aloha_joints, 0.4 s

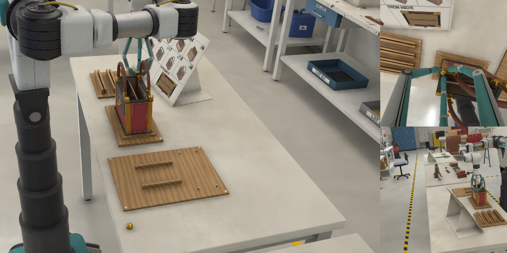R joints 88 -5 -95 77 -92 84 17, 422 218 161, 0 0 -100, -43 -90 -1, 22, tips 0 -18 199, 15 9 199, -14 8 199. Torso joints 475. Base. Camera -138 -1256 909, 41 75 -53, 90 -43 8
[1.531, -0.082, -1.662, 1.347, -1.600, 1.471, 0.303, 0.13, 0.000, -0.018, 0.199, 0.015, 0.009, 0.199, -0.014, 0.008, 0.199, 0.475, 0.000, 0.000, 0.000]

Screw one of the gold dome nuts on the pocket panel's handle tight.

[1.533, -0.083, -1.668, 1.345, -1.593, 1.466, -0.574, 0.13, 0.000, -0.017, 0.199, 0.014, 0.008, 0.199, -0.014, 0.008, 0.199, 0.475, 0.000, 0.000, 0.000]
